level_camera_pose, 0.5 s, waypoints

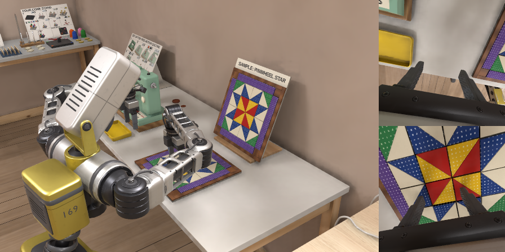R -87 836 1326, 1 100 0, 54 0 -84, 74. L -289 757 1510, 0 100 0, 53 0 -85, 74. Base. Camera 1658, -2 46 89, 100 4 0
R478709582501600500554500416074 L428689627500600500553500415074 B500500500

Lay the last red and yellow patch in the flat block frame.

R485689562500600500554500416074
